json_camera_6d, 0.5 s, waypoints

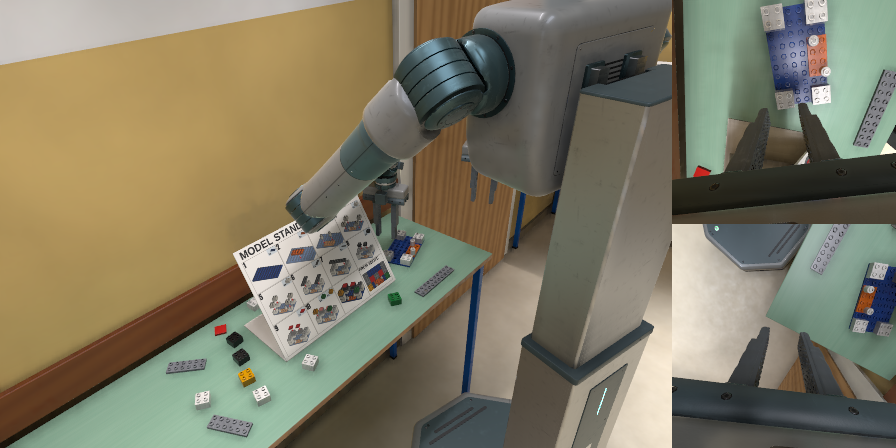R 432 -78 1302, 8 85 52, -89 -17 41, 39. L 157 26 1375, 8 85 52, 90 17 -41, 39. Base. Camera 853, -8 -85 -52
{"right": {"position": [0.432, -0.078, 1.302], "rotation": [-0.439, 0.498, -0.748, -0.895, -0.166, 0.415], "gripper": 0.039}, "left": {"position": [0.157, 0.026, 1.375], "rotation": [0.435, -0.500, 0.748, 0.897, 0.166, -0.410], "gripper": 0.039}, "base": [0.000, 0.000, 0.000]}

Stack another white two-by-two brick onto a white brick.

{"right": {"position": [0.432, -0.078, 1.302], "rotation": [-0.439, 0.499, -0.747, -0.895, -0.166, 0.415], "gripper": 0.039}, "left": {"position": [0.140, -0.081, 1.298], "rotation": [0.437, -0.500, 0.748, 0.896, 0.166, -0.412], "gripper": 0.046}, "base": [0.000, 0.000, 0.000]}
